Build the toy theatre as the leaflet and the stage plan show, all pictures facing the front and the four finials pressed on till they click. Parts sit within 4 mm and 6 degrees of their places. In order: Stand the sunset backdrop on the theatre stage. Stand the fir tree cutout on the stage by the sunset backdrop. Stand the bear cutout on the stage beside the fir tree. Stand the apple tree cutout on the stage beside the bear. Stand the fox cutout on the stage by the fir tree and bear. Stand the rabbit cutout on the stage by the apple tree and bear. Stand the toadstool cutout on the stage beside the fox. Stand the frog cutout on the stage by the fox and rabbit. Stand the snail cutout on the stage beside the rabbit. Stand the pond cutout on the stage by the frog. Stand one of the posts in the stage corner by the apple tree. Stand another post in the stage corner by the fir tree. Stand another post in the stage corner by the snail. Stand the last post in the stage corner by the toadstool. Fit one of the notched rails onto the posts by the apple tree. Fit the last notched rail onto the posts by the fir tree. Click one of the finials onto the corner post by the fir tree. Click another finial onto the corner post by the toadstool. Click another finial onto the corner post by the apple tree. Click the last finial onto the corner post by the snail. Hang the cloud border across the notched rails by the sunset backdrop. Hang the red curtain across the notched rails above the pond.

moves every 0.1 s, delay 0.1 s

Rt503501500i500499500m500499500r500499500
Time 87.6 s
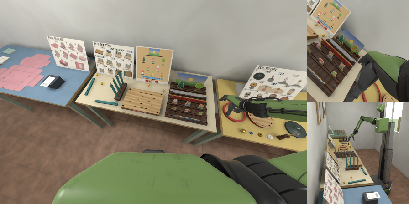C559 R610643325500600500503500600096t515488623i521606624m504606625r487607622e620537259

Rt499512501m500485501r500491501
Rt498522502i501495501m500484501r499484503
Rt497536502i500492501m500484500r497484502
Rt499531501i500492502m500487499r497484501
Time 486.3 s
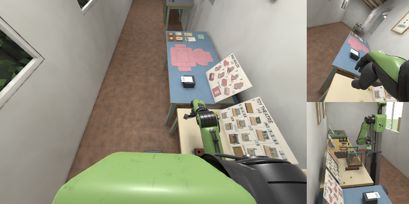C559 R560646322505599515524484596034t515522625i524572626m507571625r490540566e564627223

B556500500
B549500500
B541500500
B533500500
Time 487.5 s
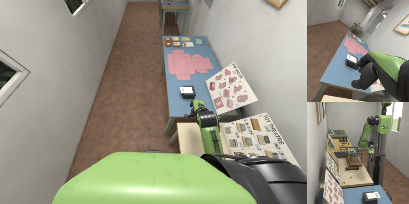C559 R560646322505599515524484596034t515522625i524572626m507571625r490540566e564627224

hold
hold
hold
hold
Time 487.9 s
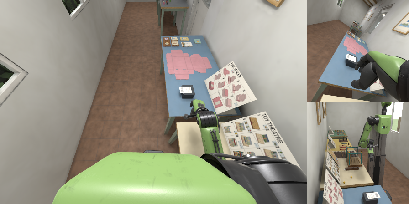C559 R560646322505599515524484596034t515522625i524572626m507571625r490540566e565627223

hold
R506510498499501500500
R513520495498502499500
R522531491497503499500
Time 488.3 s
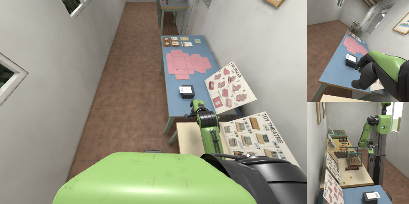C559 R560647322505599515524484596034t515522625i524572626m507571625r490540566e565627222

R528537489497504499500
R531541486496504499500
R532541485497504499500
R532539483498504500500
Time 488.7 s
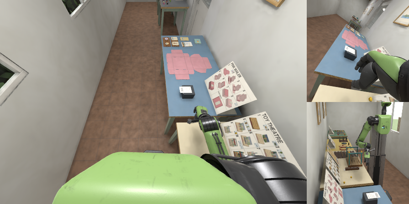C559 R571662317507599510529489595034t515522625i524572626m507571625r490540566e573623217

R532537481498504500500
R534535479498505500500
R536534478498505501500
R537533477499505501500
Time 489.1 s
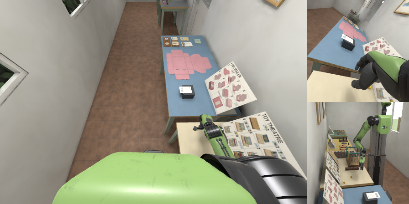C559 R584678309507600506535492593034t515522625i524572626m507571625r490540566e580617212

R536531476499505501500
R535529475500505502500
R534526474500505502500
R530521477500505502500
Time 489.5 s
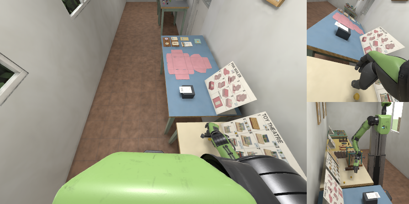C559 R598691299505600504541494591034t515522625i524572626m507571625r490540566e586612208

R525516481500504501500
R517511486500503501500
R512507491
R507504495500501500500
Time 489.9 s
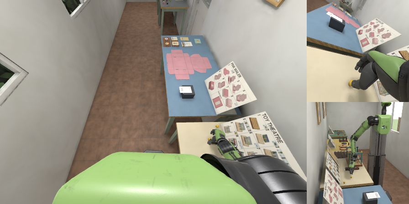C559 R609698290503600504547495588034t515522625i524572626m507571625r490540566e589609207

R504502497
R502501498
R501501498
hold
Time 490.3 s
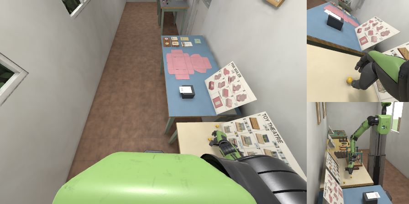C559 R611699288503600504548495588034t515522625i524572626m507571625r490540566e590609207

R500500500
hold
hold
R500500502500501500500
R500500504
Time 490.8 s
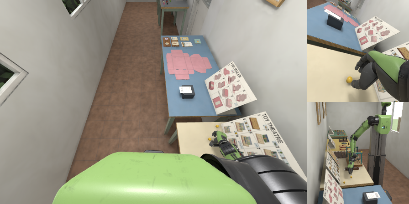C559 R611700288503600504548495588034t515522625i524572626m507571625r490540566e590609207

R500500503500501500500
hold
hold
R500502500
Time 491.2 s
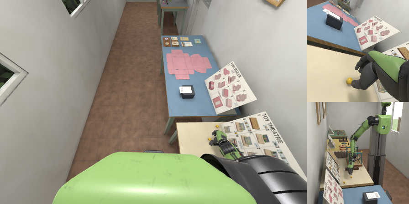C559 R611700289503600504549495587034t515522625i524572626m507571625r490540566e590609208

R500509500e500509500
R500517500e500518500
R500524500e500523500
R500524500e499524501
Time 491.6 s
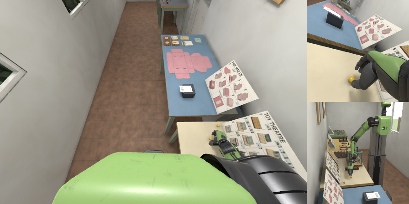C559 R611700289503600504549495587034t515522625i524572626m507571625r490540566e589608208

R500522500e500522500
R500515500e503516499
hold
hold
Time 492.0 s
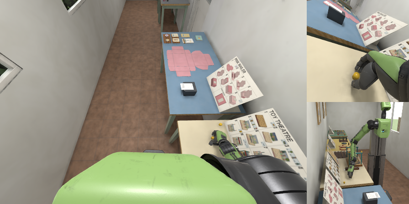C559 R611700289503600504549495587034t515522625i524572626m507571625r490540566e589609208

hold
hold
hold
Rt500506500i500494500m500495500
hold
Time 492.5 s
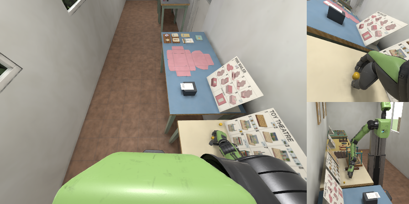C559 R611700289503600504549495587034t515522625i524572626m507571625r490540566e590609208

Rt500506500i500494500m500495500
Rt500505500i500494500m500495500
Rt500505500i500494500m500495500
Rt500504500i500494500m500495500
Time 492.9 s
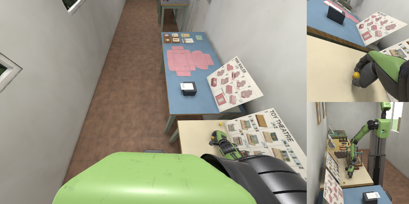C559 R611700289503600504549495587021t515529625i524565626m507565625r490540566e590609208

Rt500502499i500498499m500499499
Rt501513496i499494498m499495498r500500499
Rt502524491i498490496m499491495r500500497
Rt503529488i497486495m499487494
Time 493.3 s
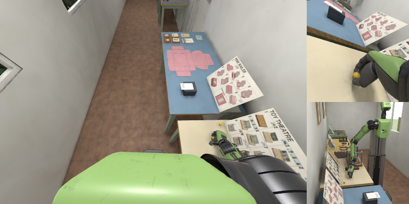C559 R611700289503600504549495587017t515530624i524561625m506563625r490540566e590609208

Rt503527489r500500497
Ri498485495r500500497
hold
Rr500500497
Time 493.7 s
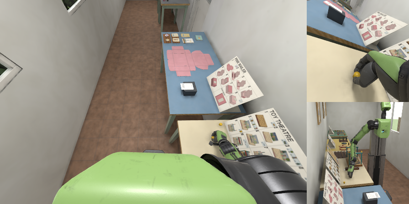C559 R611700289503600504549495587014t515533624i524561625m506562625r490540562e590609208

Rr500501497
R500499500
R500493500e500494500
R500485500r500501498e500486500
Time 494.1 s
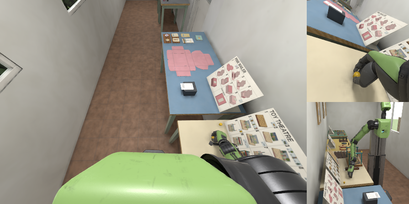C559 R611700289503600504549495587014t515533624i525560625m506562625r490541558e590609208

R500480500e499480500
R499482500e499482500
R499488500r500501499e499488500
hold
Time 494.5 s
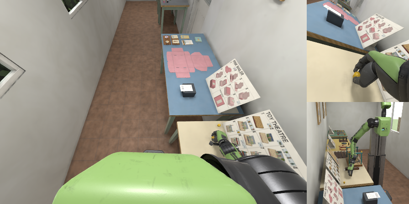C559 R611700289503600504549495587014t515533624i525560625m506562625r490542556e590609208

hold
hold
hold
hold
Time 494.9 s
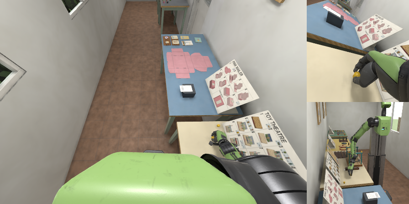C559 R611700289503600504549495587014t515533624i525560625m506562625r490543556e589609208

R496493509500501500500
R492485519499503499500
R487475530499505498500
R484469535499506498500
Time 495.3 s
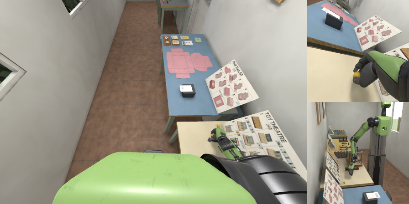C559 R609696294504600504551495586014t515533624i525560625m506562625r490543556e589610209

R482464537499506498500
R481461534499506499500i496486494
R481459532500506499500
R481457530500507500500
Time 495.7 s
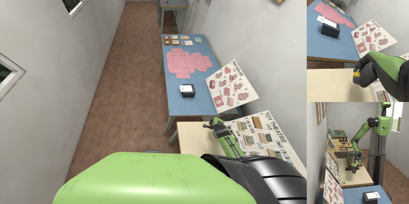C559 R602680309506600502558495581014t515533624i524560625m506562625r490543556e588613215

R481456527501507501500
R481454525501507501500
R482454522502506501500
R482454520502506501500
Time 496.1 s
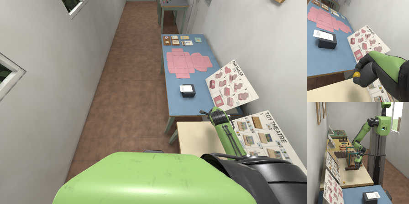C559 R594662320505600503566494575014t515533624i524560625m505562625r490543556e586617225

R485459515502505502500
R487465512502504502500
R491475508502503501500
R494484505501502501500
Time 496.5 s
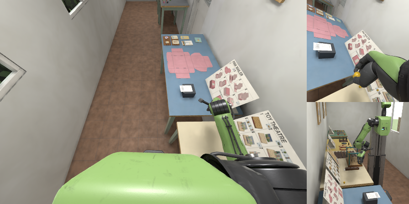C559 R588645326503600506571493570014t515533624i524560625m505562625r490543556e584619235

R497490503
R498494502
R499496501
hold
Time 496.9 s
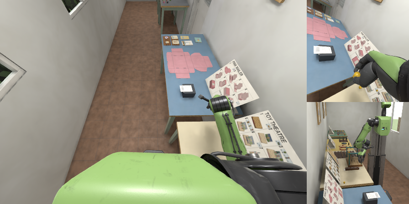C559 R587642327503600506572493569014t515533624i524560625m505562625r490543556e583620238

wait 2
B500500498
B500500494
B500500486
Rt502525490i497485494 B500500479
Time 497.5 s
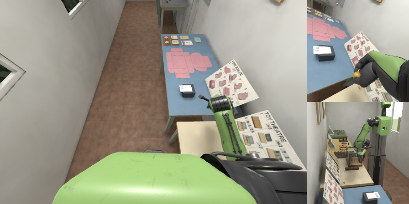C559 R587641327503600506572493569014t515533624i524560625m505562625r490543556e583620238

B500500471
R500500499501501500500 B500500465
B500500458
B500500451
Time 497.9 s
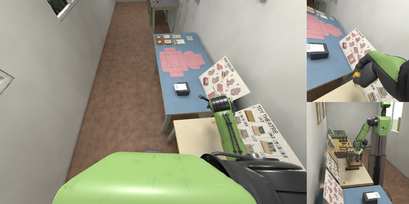C559 R587641327503600507572493569014t515533624i524560625m505562625r490543556e583620238

R500499500500500500500 B500500445
B500500440
B500500435
R500500499 B500500430
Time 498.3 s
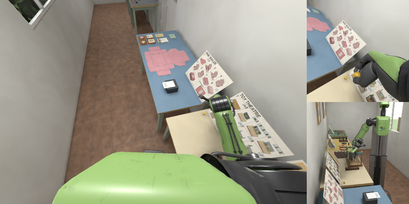C559 R587641327503600507573493568014t515533624i524560625m505562625r490543556e583619238

B500500426
B500500422
B500500419
B500500415
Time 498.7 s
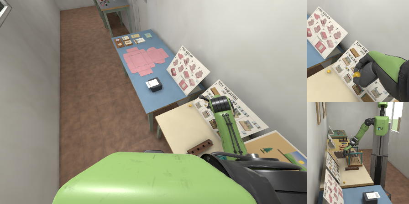C559 R587641327503600507573493568014t515533624i524560625m505562625r490543556e583619238

B500500413
B500500413
B500500412
B500500412
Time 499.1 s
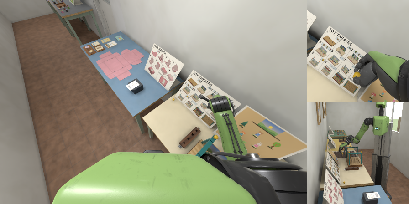C559 R587641327503600507573493568014t515533624i524560625m505562625r490543556e583619238

B500500411
B500500412
B500500414
B500500417
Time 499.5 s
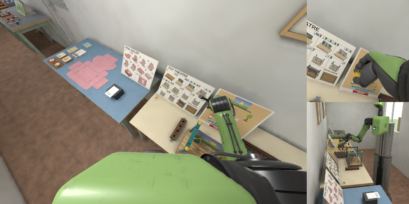C559 R587641327503600507573493568014t515533624i524560625m505562625r490543556e583619238

B500500420
B500500423
B500500426
B500500431
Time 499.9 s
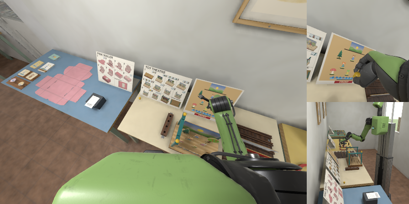C559 R587641327503600507573493568014t515533624i524560625m505562625r490543556e583619238

B500500437
B500500443
B500500448
B500500454
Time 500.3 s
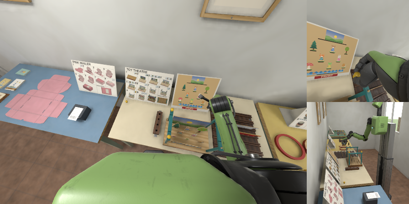C559 R587641327503600507573493568014t515533624i524560625m505562625r490543556e583619238

B500500461
R500500501 B500500468
B500500475
B500500482
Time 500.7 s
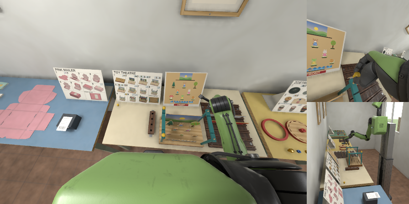C559 R587641327503600507573493568014t515533624i524560625m505562625r490543556e583619238

B500500489
R499499501
hold
R499500500
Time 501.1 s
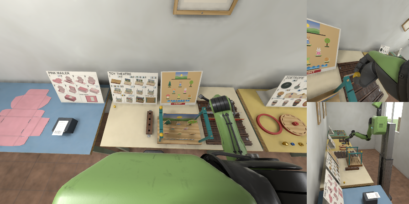C559 R587641327503600507573493568014t515533624i524560625m505562625r490543556e583620239

Ri497484493m500486494
hold
hold
R497496502500499500500
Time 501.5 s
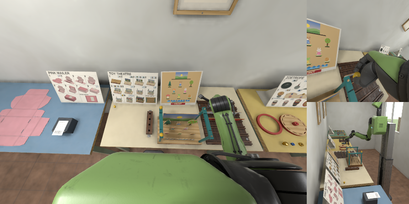C559 R587641327503600507573493568013t515533624i525559625m505562625r490543556e583620238

R495492503
R495491504500499500500
R496494502
R498497501
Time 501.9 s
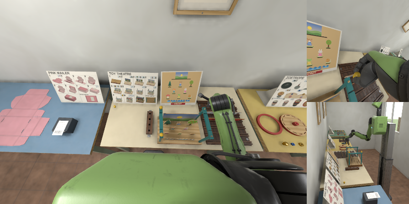C559 R586639328503600507572493569013t515533624i525559625m506562625r490543556e582620240

R499499501500499500500
hold
hold
hold
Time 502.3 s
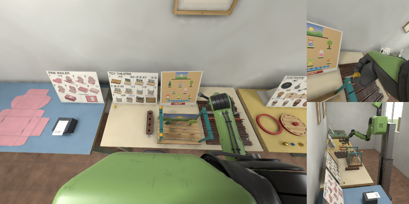C559 R585638329503600507571493570013t515533624i525559625m506562625r490543556e582620241

R499502500
R500509500e500509501
R500517500t504525490e500518501
R500523500e500523500
R500522501e500522500
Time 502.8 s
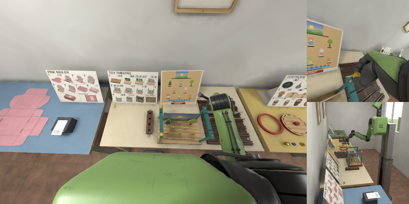C559 R585639329503600507571493570013t515533624i525559625m506562625r490543556e582620241

R500518500e500520501
R499509500e500512502
R499502500
hold
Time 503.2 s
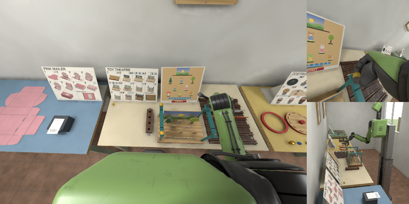C559 R585638329503600507571493570013t515532624i525559625m506562625r490543556e582620241

hold
hold
R501501499
R502500499
hold
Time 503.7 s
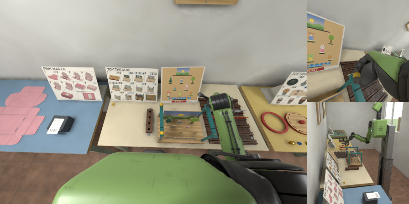C559 R585638329503600507571493570013t515532624i525559625m506562625r490543556e582620241

R500500500500500500500
R500500500
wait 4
R500501500
R500502500
R500503500e500504501
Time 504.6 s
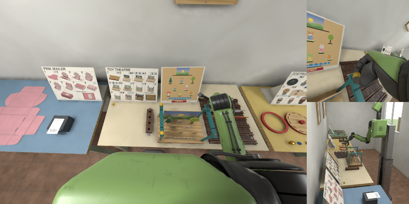C559 R586639328503600507571493570013t515532624i525559625m506562625r490543556e582620241

R500504500e500506501
R500504500e500506501
R500504500e500505501
R499504500e500505500
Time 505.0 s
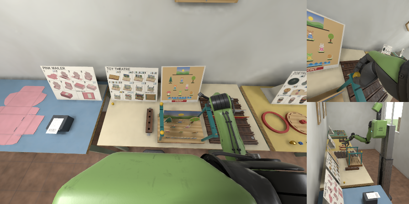C559 R586638328503600507571493570013t515532624i525559625m506562625r490543556e582620241

R499503500e500504500
R500503500e500503500
Re500502500
hold
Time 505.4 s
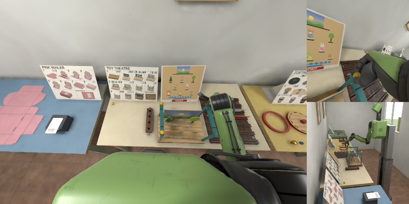C559 R585638329503600507571493570013t515533624i525559625m506562625r490543556e582620241

hold
Rt502517494i497490496m500491496
Rt501504499i499498499m500498499
Rt500499500i500501500m500501500
Rt500498500i500502500m500502500
Rt500497500i500503500m500503500
R500501500t500495500i500506500m500505500r500500501
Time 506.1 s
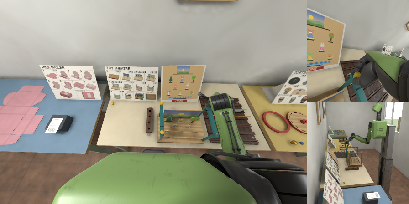C559 R586638329503600507571493570017t515530624i525561625m505564625r490543556e582620241

Rt500493500i500508500m500507500r500499505
Rt500495500m501504500r500497506
Ri499503500r500497507
Rr500499505
